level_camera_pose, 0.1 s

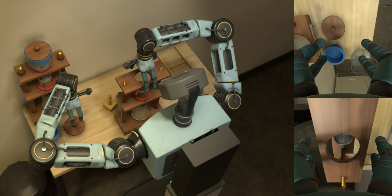R 58 1343 1004, 1 100 0, -49 0 87, 112, tips 18 -66 131, 19 66 131, -19 66 131, -19 -66 131. L -230 1481 905, 1 100 0, 42 0 -91, 64, tips 18 40 131, 19 -40 131, -19 -40 131, -19 40 131. Camera 1671, 5 83 56, 100 -6 0
R514836501501600500451500587112t500500500i500500500m500500500r500500500 L443870476501600500542500409064t500500500i500500500m500500500r500500500

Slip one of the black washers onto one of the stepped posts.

R513827505501600500452501588112 Li500499500
